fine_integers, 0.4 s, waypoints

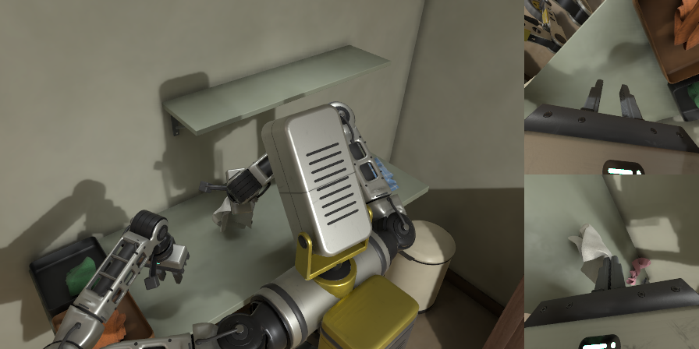R 426 -53 174, 64 -33 -70, 62 -32 72, 2. L 353 202 102, 13 -17 -98, 80 61 0, 31. Base. Camera -303 468 917, 61 -52 -60, -65 -76 0
42615,-5278,17392,20597,12484,5289,186,35290,20151,10248,13091,26447,-1384,3096,0,0,0

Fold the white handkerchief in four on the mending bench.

41335,-6531,22556,18000,14132,7329,0,35298,20153,10272,13088,26449,-1374,3096,0,-1,0
